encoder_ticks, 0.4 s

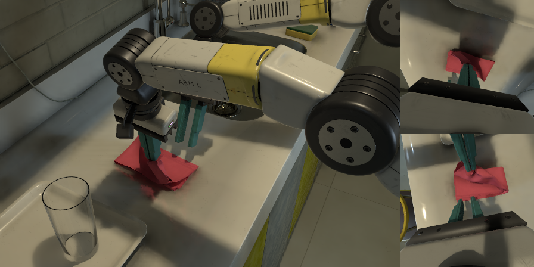R joints 7 60 19 48 0 72 -86, 788 -57 57, 1 43 -90, 100 -2 0, 22. L joints -9 62 -8 39 11 74 91, 817 34 77, 9 -23 -97, 99 -2 10, 2. Camera 431 575 654, 35 -69 -63, -89 -46 0
2128,2731,2263,2596,2045,2863,1065,22,1945,2750,1957,2492,2177,2887,3082,2

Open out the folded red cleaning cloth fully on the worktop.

2122,2729,2264,2615,2045,2844,1071,22,1945,2751,1957,2492,2177,2887,3082,0
